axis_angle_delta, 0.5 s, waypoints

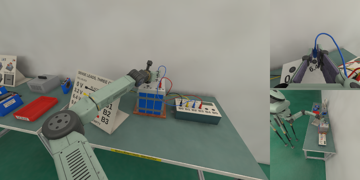R 961 155 259, 94 -25 -24, -26 -97 2, 12. Base. Head 21 32. Camera 240 32 569, 79 31 -52, 36 -93 0

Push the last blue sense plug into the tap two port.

position: 0.1 0.1 -0.7; rotation: 0.75 0.66 -0.06 0.3; gripper: 0.0
base: 0.0 0.0 0.0
